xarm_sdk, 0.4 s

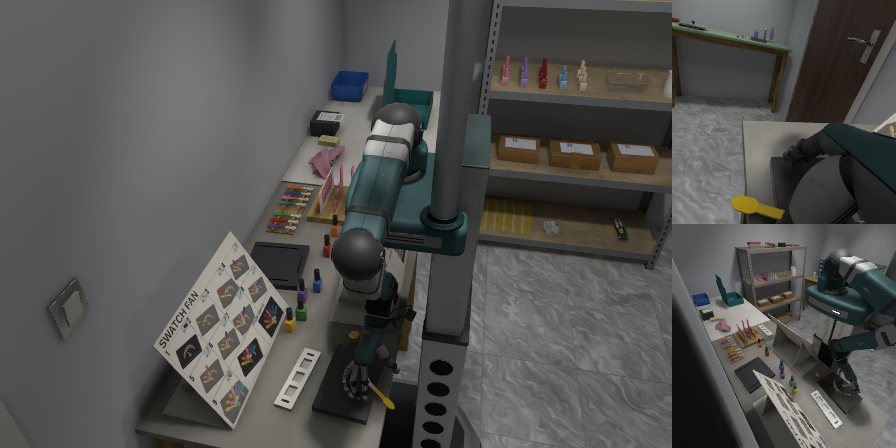R 46 261 61, -37 27 -89, 58 82 1, 96, tips 15 -12 123, 21 104 125, 4 106 125. Base. Camera -74 1110 1193, 20 -77 -60, -97 -23 -3
arm.set_servo_cartesian([45.8, 260.8, 61.1, 179.6, -27.1, 145.0])
arm.set_gripper_position(850)
arm.move_thumb(15.1, -11.8, 123.2)
arm.move_index(21.2, 103.6, 125.0)
arm.move_middle(4.3, 106.2, 125.4)
base.move(0.0, 0.0, 0.0)

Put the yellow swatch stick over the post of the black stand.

arm.set_servo_cartesian([40.2, 265.8, 69.4, 182.7, -13.1, 160.1])
arm.move_thumb(15.0, -12.0, 123.1)
arm.move_index(21.6, 105.5, 123.9)
arm.move_middle(4.1, 106.1, 125.7)
base.move(0.1, 0.0, 0.0)
